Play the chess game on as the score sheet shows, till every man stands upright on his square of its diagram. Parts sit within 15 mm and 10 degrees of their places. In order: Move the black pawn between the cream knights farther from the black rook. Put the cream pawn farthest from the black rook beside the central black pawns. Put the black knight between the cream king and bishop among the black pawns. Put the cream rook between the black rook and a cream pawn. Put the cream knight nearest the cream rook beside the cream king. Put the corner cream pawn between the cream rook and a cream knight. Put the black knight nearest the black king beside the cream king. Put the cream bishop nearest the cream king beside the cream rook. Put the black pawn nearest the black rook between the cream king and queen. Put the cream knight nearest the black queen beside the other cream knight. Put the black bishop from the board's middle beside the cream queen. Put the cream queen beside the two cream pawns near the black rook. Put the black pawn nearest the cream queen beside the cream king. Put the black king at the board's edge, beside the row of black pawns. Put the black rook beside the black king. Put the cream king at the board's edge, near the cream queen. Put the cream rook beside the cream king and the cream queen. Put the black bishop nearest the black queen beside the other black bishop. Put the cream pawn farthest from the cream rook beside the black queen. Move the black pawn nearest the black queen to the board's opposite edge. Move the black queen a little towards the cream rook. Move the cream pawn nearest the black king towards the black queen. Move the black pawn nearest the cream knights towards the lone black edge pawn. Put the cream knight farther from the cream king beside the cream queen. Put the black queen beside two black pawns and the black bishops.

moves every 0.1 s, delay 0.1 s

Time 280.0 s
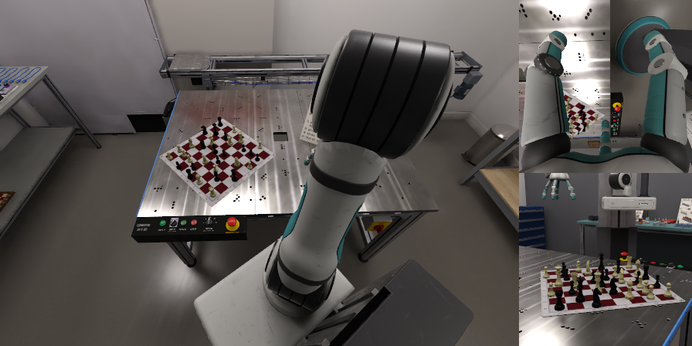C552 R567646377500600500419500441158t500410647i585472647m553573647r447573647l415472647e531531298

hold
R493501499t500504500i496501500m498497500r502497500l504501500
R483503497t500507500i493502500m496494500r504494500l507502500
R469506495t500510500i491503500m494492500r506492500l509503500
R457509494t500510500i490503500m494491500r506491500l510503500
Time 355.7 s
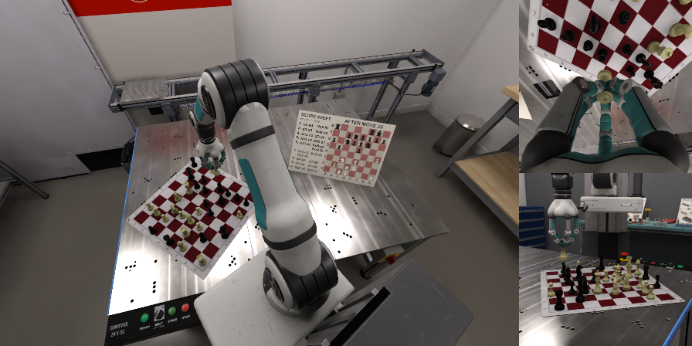C552 R453680403500600501445500583010t500488646i511497647m507510647r491512646l486495646e494554334

R470480464
R469488462
R469495460
R468499460
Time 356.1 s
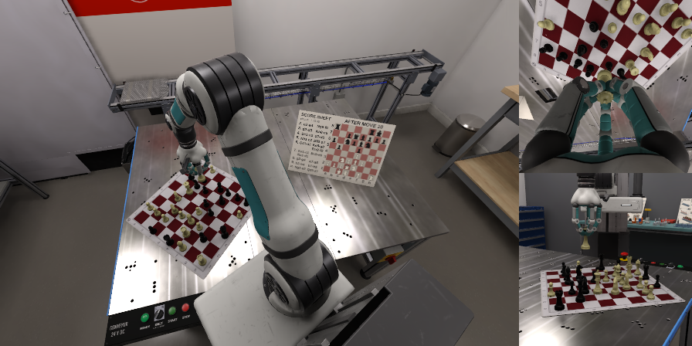C552 R439675386501600501445500583010t500488646i511497647m507510647r491512646l486495646e490548324

R468504461
R469510462
R471518464
R473524466
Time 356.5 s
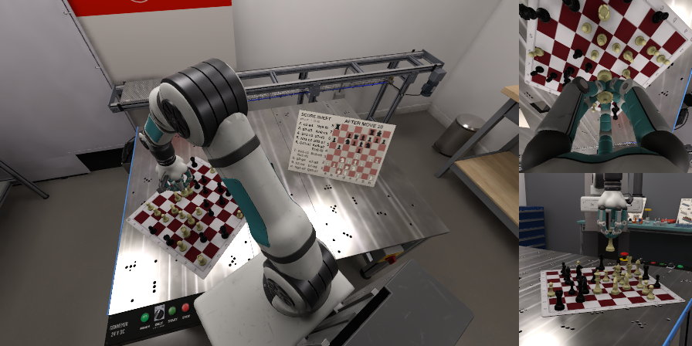C552 R425679370501600500444500583010t500488646i511497647m507510647r491512646l486495646e483550319

R476530470
R480536474
R485542479
R489543485
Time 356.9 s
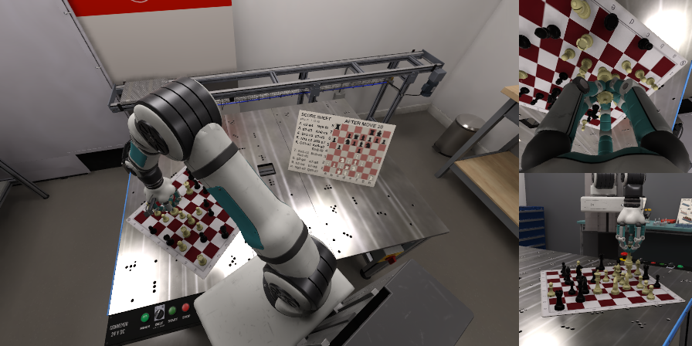C552 R415696358501600500445500583010t500488646i511497647m507510647r491512646l486495646e472557319

R494536491
R498527496i485504491
R501514499
hold
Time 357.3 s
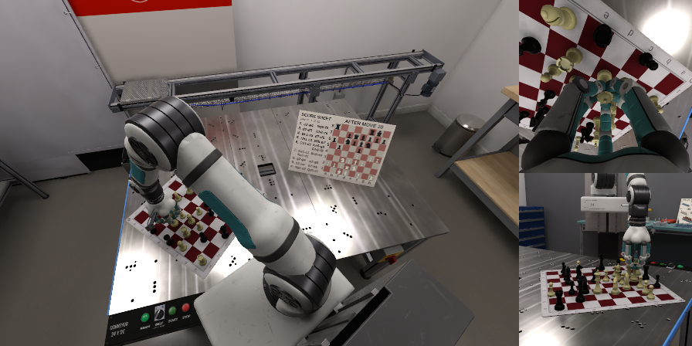C552 R413708355501600500444500583010t500488646i511496647m507510647r491512646l486495646e466565321

hold
hold
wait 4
R502502500t500505497i492502495m496493495r504494496l507503496
R502504500t500501500i499500500m500499500r500499500l501500500
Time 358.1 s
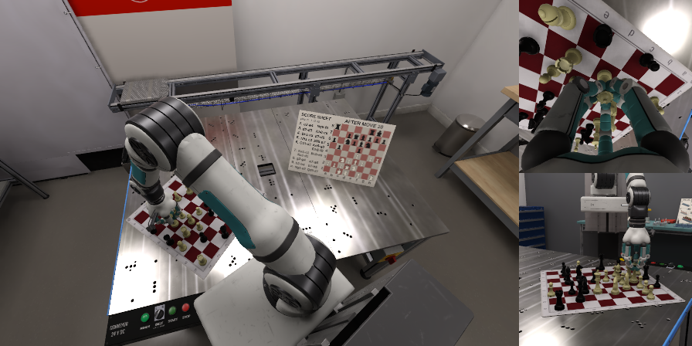C552 R413708356500600500444500583010t500488646i511496647m507510647r491512646l486495646e466565321

R501503500t500499500i501500500m500501500r500501500l499500500
Rm500501500r500501500
Rt500499499i501500499r500501499l499500499
Rm501501499r499501499
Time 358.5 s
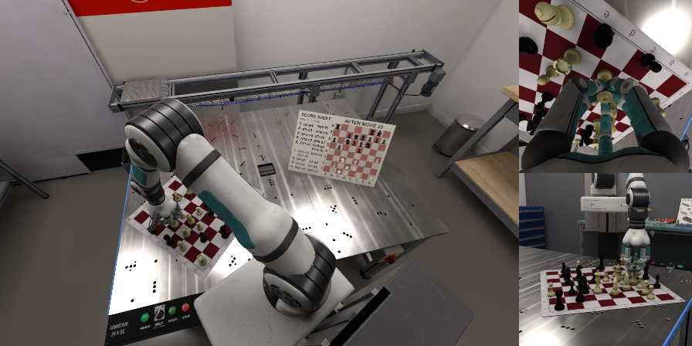C552 R413710356500600500444500583014t500486646i512496647m508512647r490514646l484495646e465566322

Rt500495500i505498500m503504500r497504500l495498500
Rt500490500i511496500m507509499r494507500l491497500
Rl489497500
Rm504506500l494498500
R501497500m502502501r499501501l499500501
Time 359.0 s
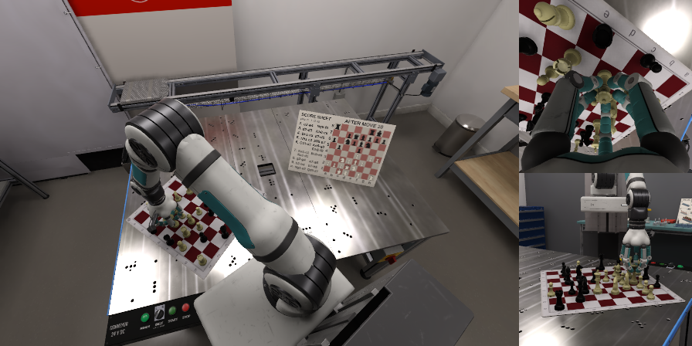C552 R413710356500600500444500583031t500477646i521493646m514519646r485520646l476492646e465566322

R501489500
R501479499t500501500i499501500m500499500l500500501
R497468498t500504501i496502500m497497500r502497500l503501500
R491462496t500500501i499501499m499499499r501499499l502500499
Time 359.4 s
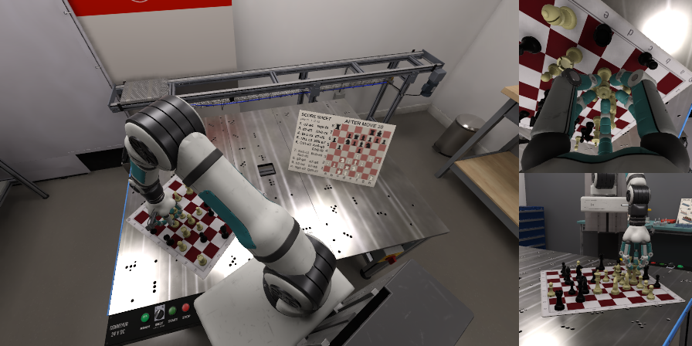C552 R413704355500600500444500583033t500476646i523492646m515520647r485521647l476492647e468561319

R478468492t500503498i495502497m496495497r504494497l507502497
R467482488t500502500i499500500m499499500r501499500l502501500
R463500487t500501499i500500501l501500500
R466513488t500504499i496501499m498497499r502497499l504501499
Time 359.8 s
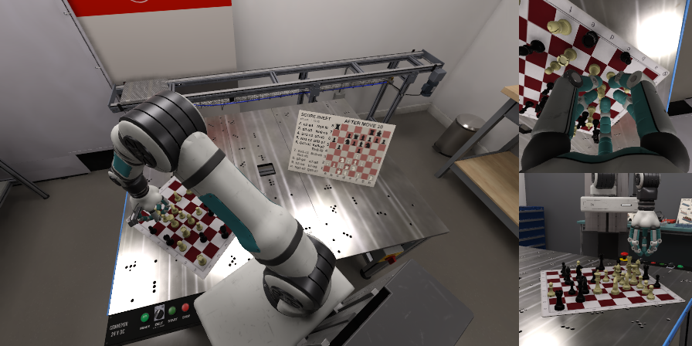C552 R401693352500600500444500583026t500479646i520494645m512517645r488517646l480493646e465561315

R478519492t500509496i489503494m493491494r507491494l511504494
R491518496t500510496i486504493m492489493r509488493l513505493
R498511498
Rt500494503i508498504m505506504r495506504l492497504
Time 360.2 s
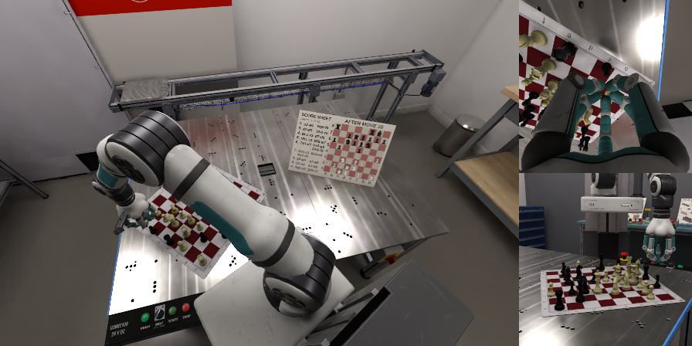C552 R394701348501600500444501583008t500487643i510496641m507509641r493510641l489497641e460568315

Rt500492504i509497506m505507506r495507505l491497506
Rm505507505
R502501500r498503502
R502511500
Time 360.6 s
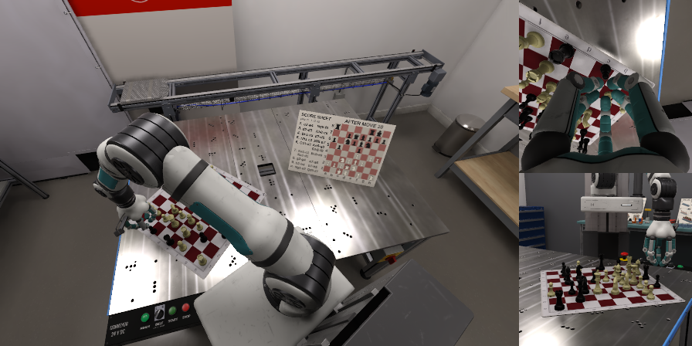C552 R393701348500600500444500583023t500480646i518494646m511516646r489515646l481494646e460568315

R501522500i501500500
R501525500
R501523500t500502500i498501500m499499500r500499501l502501500
R502517500t500505500i495502500m497496500r502497501l505502500
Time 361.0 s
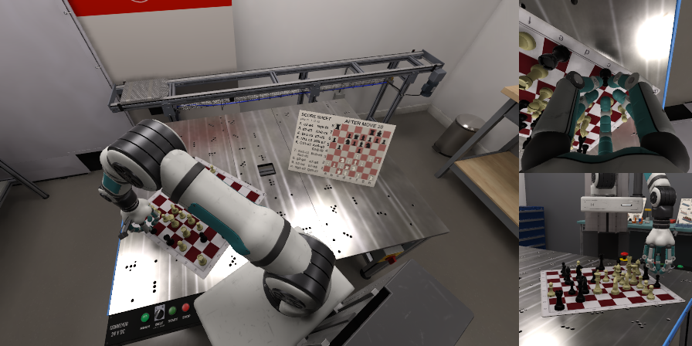C552 R393710348501600500444500583024t500480647i519494647m512516647r488516646l481494647e456575317

R501510500r503496500
Rt500505500i495502500m497496500r504495500l506502500
Rt500505500i494502500m497496500r504495500l506502500
Rt500505500m497496500r503495500l506502500
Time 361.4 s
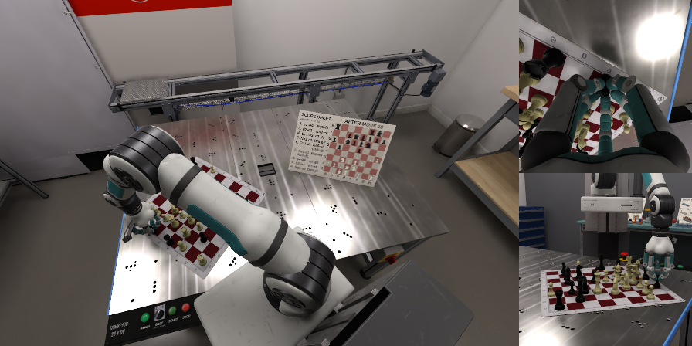C552 R393715349500600500444500583014t500485647i514496647m509513647r491512647l486496647e455577318

R502499500t500505500i494502499m497496500r504495499l506502499
Rt500502499i497501498m499498499r502497498l503501498
Rt500505496i491503494m495494495r505492494l509503494
R502494500t500509494i485504491m492489491r509488491l514504491
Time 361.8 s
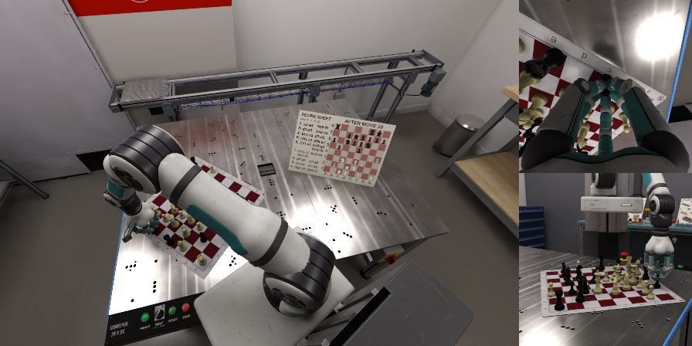C552 R393715349500600500444500583010t500487648i513496648m508511648r492511648l488496648e455577318

R503482502500501500500t500512493i482505489m490487490r510485489l517505489
R508470508500503500500t500511494i483505490r510486490
R516462515500505500500m491488491
R523463523500507500500
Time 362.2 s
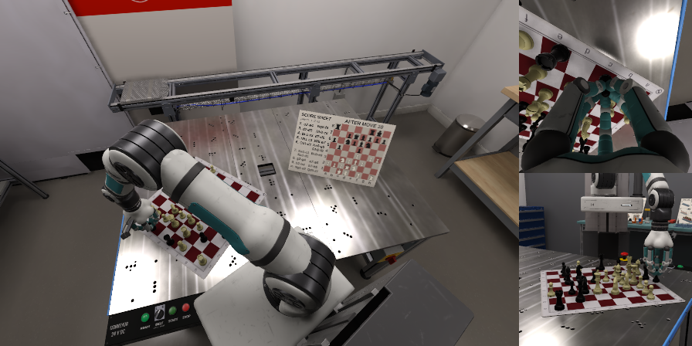C552 R396706351500600500447500585008t500488646i511496647m507510646r493510647l489497647e461569318

R529471531500509500500
R533482536500511500500
R535491538500511500500
R536499538500511500500
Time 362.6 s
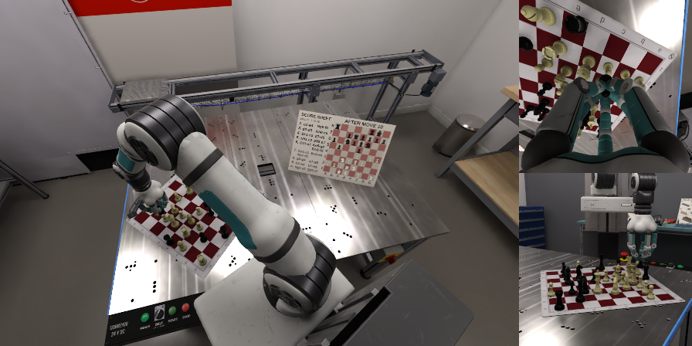C552 R408695365500600500460500592008t500488646i511496647m507510646r493510647l489497647e470562323

R535507538500512499500
R531519533500510499500
R523532525501507500500
R515537515501505500500
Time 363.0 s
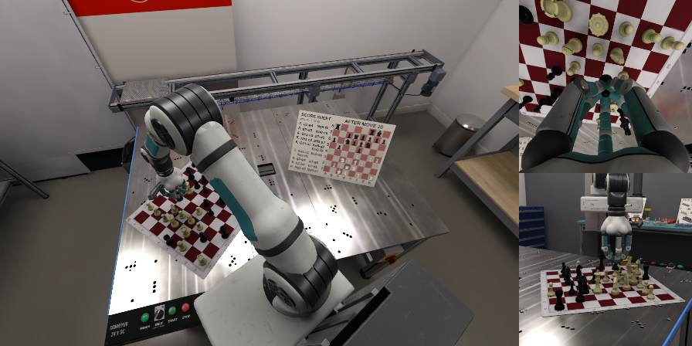C552 R421701381500600500475501597008t500488646i511496647m507510646r493510647l489497647e473567333

R508532506
R503521501
R501509499
hold
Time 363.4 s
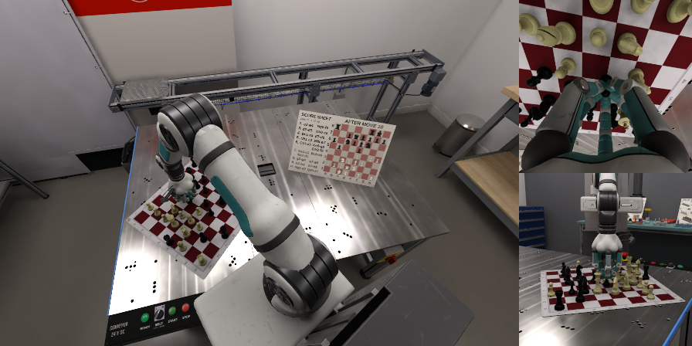C552 R424713383501600500478500598008t500488646i511496647m507510646r493510647l489497647e471573336

hold
hold
R501502500t500505497i491503495m495494496r505493495l509502495
R501504500t500499500i499500500m500499500r500499500l501500500
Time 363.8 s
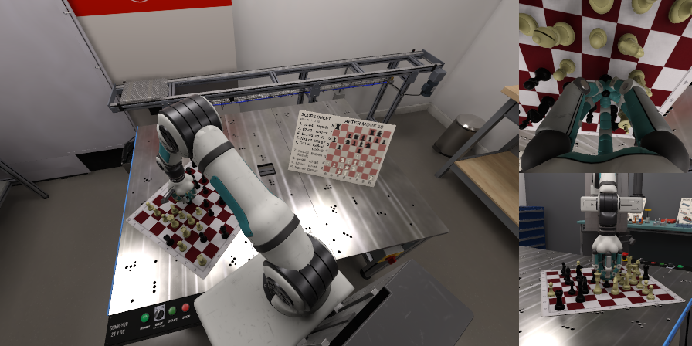C552 R424714383500600500478500598008t500488646i511496647m507510646r493510647l489497647e471573336

Ri501500500m500501500r500501500l499500500
R501500500m500501500r500501500
Rt500500499i501500499m500501499r500501499l499500499
Rt500499499m501501499r499501499
Rt500495499i505498499m503504499r497504499l495498499
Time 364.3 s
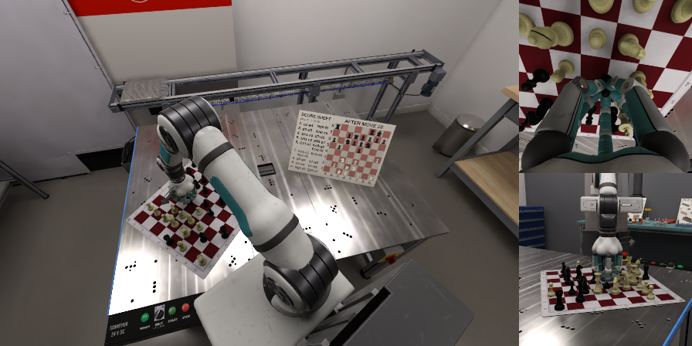C552 R424715383501600500478500597012t500487646i513496647m508512647r492511647l487496647e471574337

Rt500492500i508497499m505506500r495507499l492497499
Rt500494501i507497500m504505501r496505500
Rt500497501i504499501m502502501r498503501l496499501
Ri501500501l499500501
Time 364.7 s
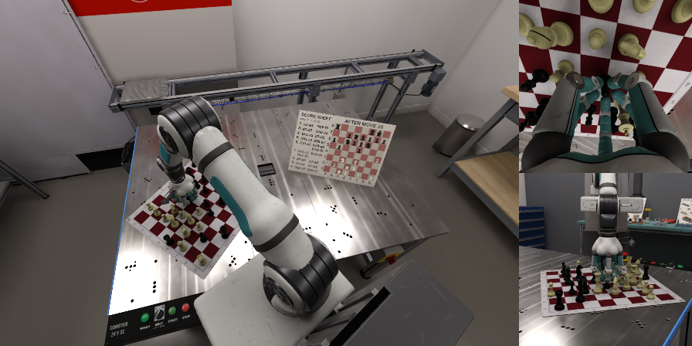C552 R424715383501600500478500597025t500480646i520494646m512517646r488517646l481494646e471574337

hold
Ri499500500
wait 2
R501489501
R501478503t500499500i501500500m501501500r499501500l499499500
R501468508t500496500i504499500m503504500r498503500l496499500
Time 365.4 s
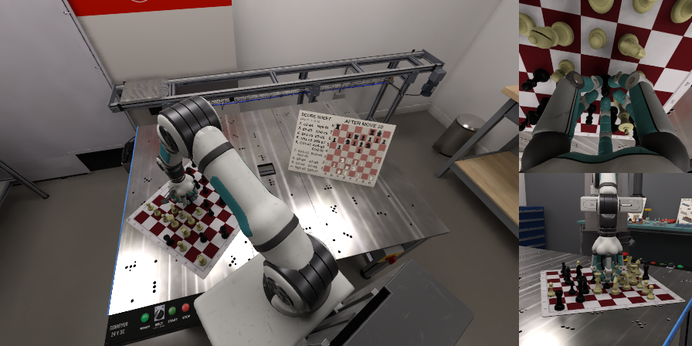C552 R424712384500600500478500597025t500479647i520494647m512516647r488517647l480494647e472571335

R500463514
R498464524m502503500l497499500
R497469532
R496480539
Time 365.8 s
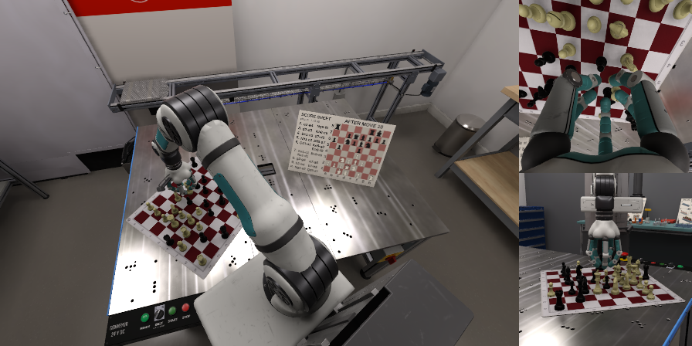C552 R423697392500600500478500597033t500476647i523493647m515520647r486520647l477493647e476568336

R496490543
R496498544
R496501542
R497504533
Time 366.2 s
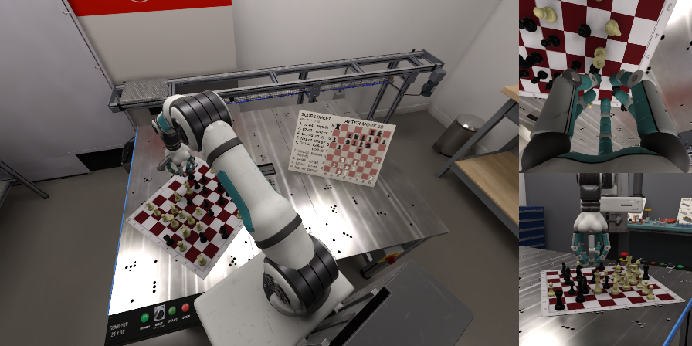C552 R421694411501600500478500597033t500475647i523493647m515520647r486520647l477492647e475579344

R498505523
R500504511
hold
hold
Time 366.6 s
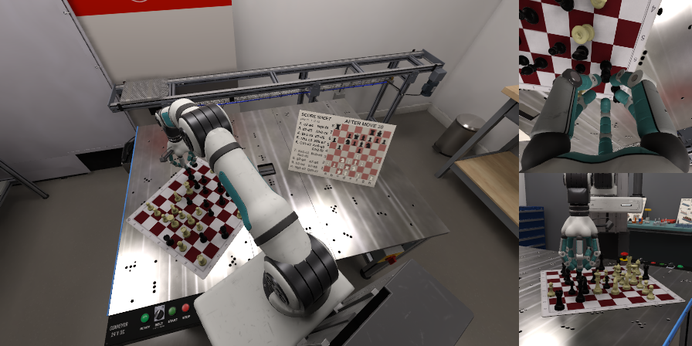C552 R420696419501600500478500597033t500475647i523493647m515520647r486520647l477492647e475586347

hold
R501511500
R501523500
R501527500
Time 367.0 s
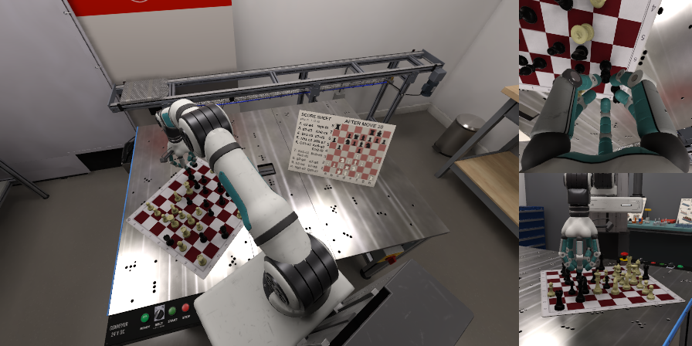C552 R419699419501600500478500597033t500475647i523493647m515520647r486520647l477492647e474589348

R501523500t500502500i498501500m499499500r502498500l502501500
R501516499t500506500i495502500m497496500r503495500l505502500
R501510499r503495500
Rt500506500i494502500m497496500r504495500l505502500
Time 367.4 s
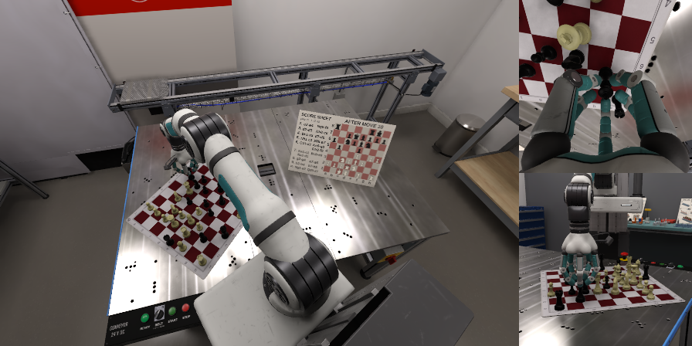C552 R419709419501600500478500597027t500479647i521494647m513518647r487517647l479493647e473594349

Rt500506500i494502500m497496500r504495500l505502500
R501499500t500505500i494502500m497496500r504495500l505501500
Rt500506500i494502500m497496500r504494500l506501500
Rt500506499i494502499m496495499r504494499l506502499
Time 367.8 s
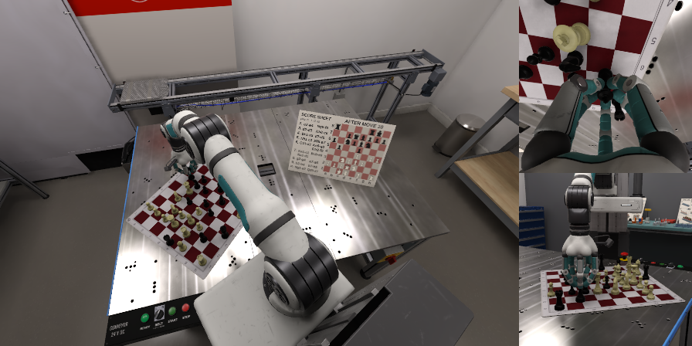C552 R419709419500600500478500597015t500485647i515496647m510514647r491512648l484495647e473594349

Rt500501499i498500499r501498498l506502499
R502497499t500502499i496501498m499499499r503496498l502501499
R504489499t500507497i491503495m496494496r506491494l507502496
R507478498t500511495i485505492m493490493r510486492l513504492
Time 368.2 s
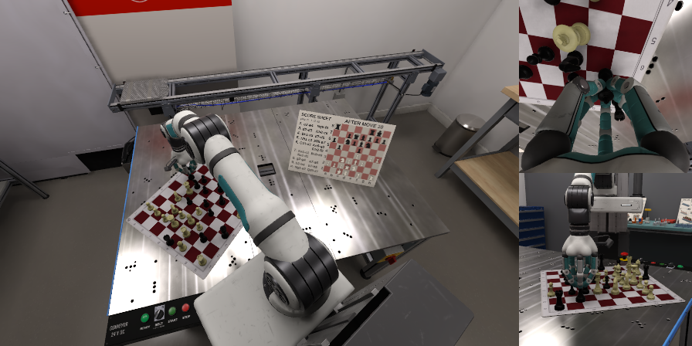C552 R420709419501600500478500597012t500486647i514496648m509512647r492511648l487496648e473592349

R516468495t500513493i482506490m491487491r512484489l516505490
R526463492i483505490
R536466489
R542473487
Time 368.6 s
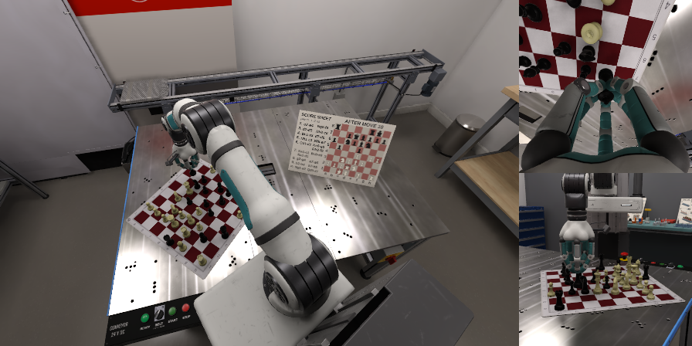C552 R428695416500600501478499597009t500488647i512496647m508511646r493511648l488496647e480575345

R545481486
R548487486
R549493485
R549497485
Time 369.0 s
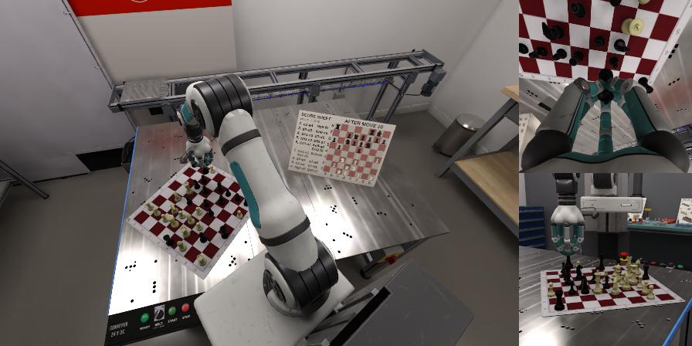C552 R447688411500600501478499597009t500488647i512496647m508511646r493511648l488496647e491561340

R548503485
R548508485r510484488
R546514485
R544519486
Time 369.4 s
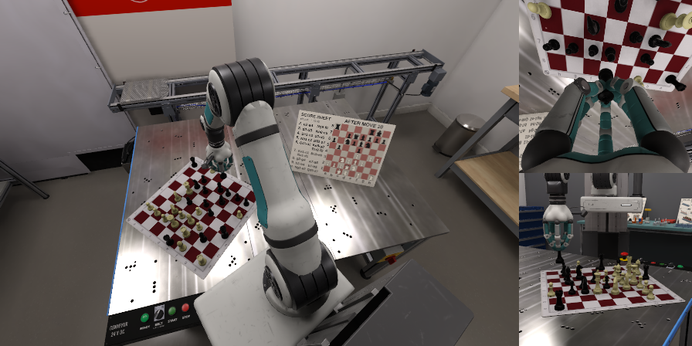C552 R468690404500600500478499597009t500488647i512496647m508511646r493510648l488496647e499555339

R539527488
R532532490
R520530493
R510524496
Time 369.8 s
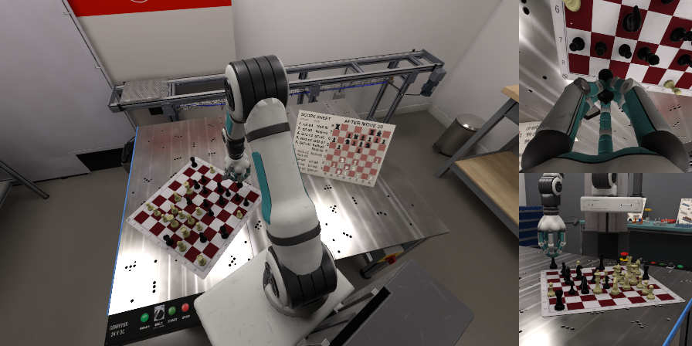C552 R484703399500600500478500597009t500488647i512496647m508511646r493510648l488496647e503558344

R504513498
R501503499
hold
hold
hold
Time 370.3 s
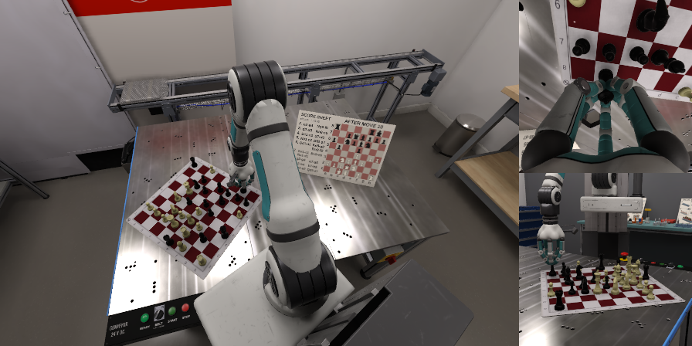C552 R485708399500600500478500597009t500488647i512496647m508511646r493510648l488496647e503560345

hold
hold
hold
R500500499
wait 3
R501502500t500506496i491503495m496494496r505492495l508502495
R501504500t500501500i499500500m500499500r500499500l501500500
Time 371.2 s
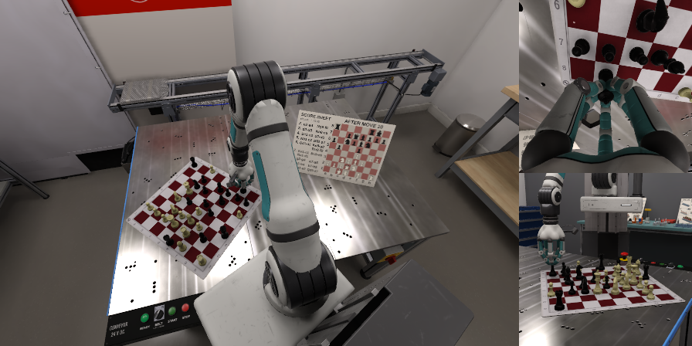C552 R485708399500600500478500597009t500488647i512496647m508511646r493510648l488496647e503561346

Rt500499500i501500500m500501500r500501500l499500500
R501500499m501501500r500501500
Rt500499499i501500499r500501499l499500499
Rm501501499r499500499
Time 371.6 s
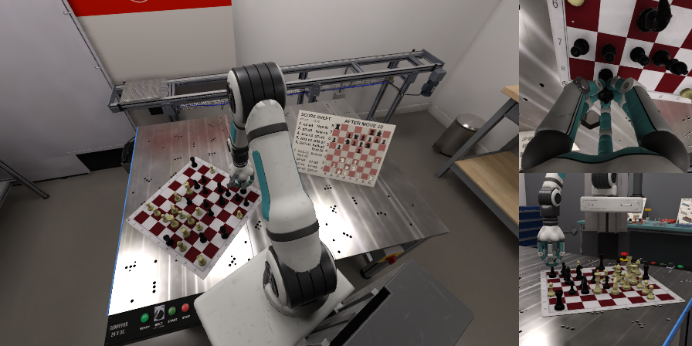C552 R485710399500600500478500597013t500486647i514496648m509513647r492512648l486495647e503561346

Rt500495499i505498499m503504499r497504499l495498499
Rt500492500i509497499m505506500r494507499l493498500
Rt500490500i510496499m506508500r493509499l490497500
Ri507498500r496506499l493498500
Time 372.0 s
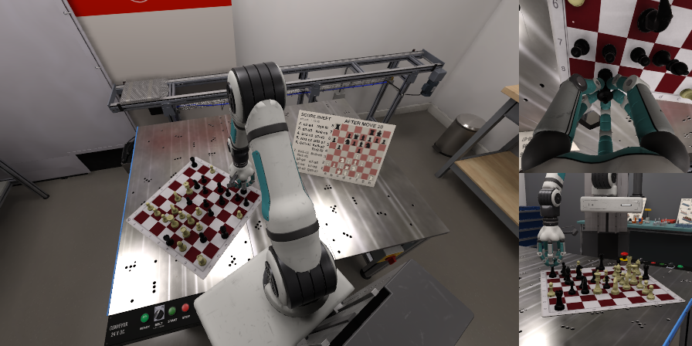C552 R485710399500600500478500597024t500480647i519494646m512517646r488516647l482494646e503561346

Rm502503500r498503500l496499500
Rm500500501
hold
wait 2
R500488499
